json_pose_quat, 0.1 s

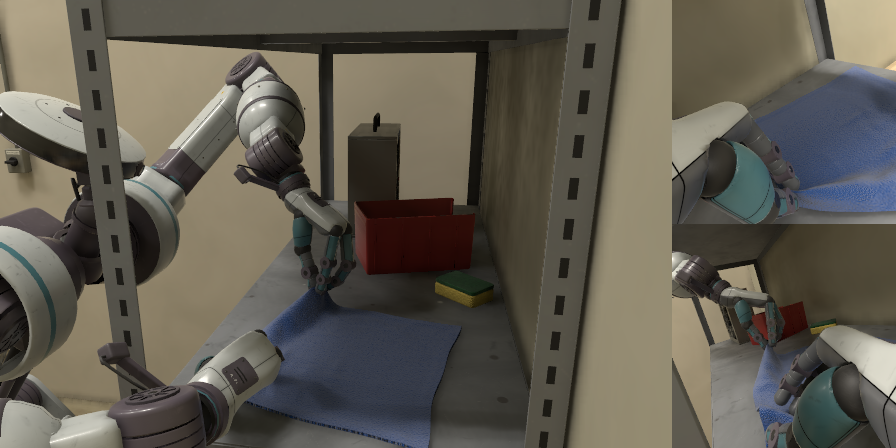R 489 -230 23, -42 71 -57, 69 65 31, 20, tips 24 38 153, 30 80 154, 6 77 154. L 564 15 61, 1 -21 -98, -96 29 -7, 0, tips 22 -47 154, 32 -65 156, 6 -66 152. Camera 753 -858 431, -17 94 -28, 98 18 -1
{"right": {"position": [0.489, -0.230, 0.023], "rotation": [0.350, -0.285, -0.839, -0.303], "gripper": 0.020, "thumb": [0.024, 0.038, 0.153], "index": [0.030, 0.080, 0.154], "middle": [0.006, 0.077, 0.154]}, "left": {"position": [0.564, 0.015, 0.061], "rotation": [0.061, 0.590, -0.800, 0.086], "gripper": 0.000, "thumb": [0.022, -0.047, 0.154], "index": [0.032, -0.065, 0.156], "middle": [0.006, -0.066, 0.152]}}

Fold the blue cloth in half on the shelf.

{"right": {"position": [0.491, -0.227, 0.022], "rotation": [0.339, -0.286, -0.839, -0.315], "gripper": 0.015, "thumb": [0.022, 0.040, 0.153], "index": [0.030, 0.077, 0.154], "middle": [0.006, 0.073, 0.154]}, "left": {"thumb": [0.024, -0.072, 0.143], "index": [0.029, -0.045, 0.147], "middle": [0.006, -0.063, 0.150]}}
